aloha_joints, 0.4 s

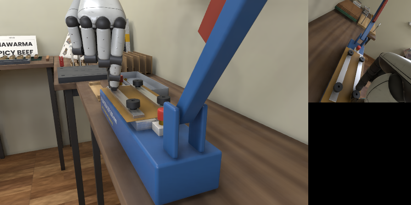R joints -13 4 92 -77 123 70, 518 -27 103, 0 0 -100, -18 -98 0, 9, tips 20 45 177, 22 87 179, 9 63 89, -14 60 80, -31 59 73. Torso joints 204. Base. Camera 411 -507 205, 37 88 -31, 92 -39 0
[-0.229, 0.062, 1.605, -1.340, 2.152, 1.216, 0.07, 0.020, 0.045, 0.177, 0.022, 0.087, 0.179, 0.009, 0.063, 0.089, -0.014, 0.060, 0.080, -0.031, 0.059, 0.073, 0.204, 0.000, 0.000, 0.000]

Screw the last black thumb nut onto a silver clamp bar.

[-0.230, 0.062, 1.606, -1.340, 2.152, 1.217, 0.13, 0.020, 0.039, 0.177, 0.021, 0.095, 0.178, 0.009, 0.062, 0.098, -0.014, 0.058, 0.088, -0.030, 0.057, 0.079, 0.204, 0.000, 0.000, 0.000]
